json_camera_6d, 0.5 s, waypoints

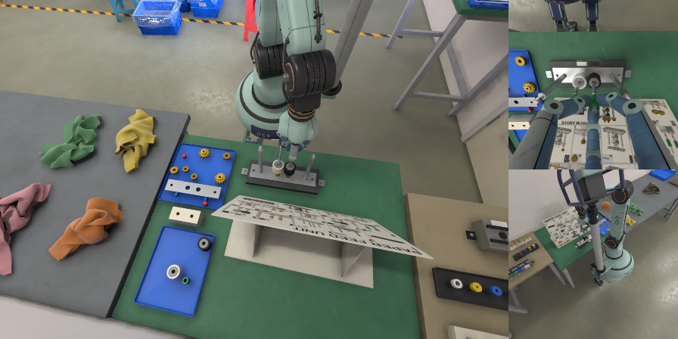R 107 -55 647, 3 47 88, 76 56 -33, 10, tips 0 -12 146, 12 7 146, -12 7 146. Base. Camera 1484, -3 -48 -88
{"arm": {"position": [0.107, -0.055, 0.647], "rotation": [0.653, -0.676, 0.341, 0.757, 0.564, -0.330], "gripper": 0.010, "thumb": [0.000, -0.012, 0.146], "index": [0.012, 0.007, 0.146], "middle": [-0.012, 0.007, 0.146]}, "base": [0.000, 0.000, 0.000]}

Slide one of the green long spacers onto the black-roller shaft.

{"arm": {"position": [0.107, -0.027, 0.694], "rotation": [0.653, -0.675, 0.342, 0.757, 0.564, -0.331], "gripper": 0.000, "thumb": [0.000, -0.006, 0.143], "index": [0.000, 0.003, 0.140], "middle": [-0.001, 0.004, 0.141]}, "base": [0.000, 0.000, 0.000]}
